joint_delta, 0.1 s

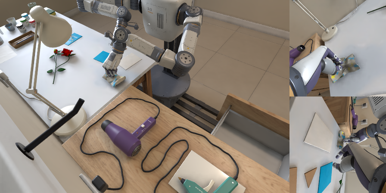R joints 99 40 -93 143 -135 83 -145, 442 -84 808, 55 -34 -77, 53 85 0, 8, tips 15 31 125, 15 63 126, 7 43 75, -10 40 66, -22 39 60. L joints 78 26 -67 105 47 -95 71, 585 44 798, 3 -7 -100, -100 -4 -3, 0, tips 14 -33 125, 24 -47 125, 7 -49 126, -10 -43 56, -22 -42 51. Torso joints 441. Base. Camera 955 670 1445, -43 -45 -78, -65 76 -8

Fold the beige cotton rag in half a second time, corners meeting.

R497508507494508491505507t500493500i500507500m500500500r500500500l500500500 L497503502502502507497500t502483495i498505498m499506496r499500500l501501501
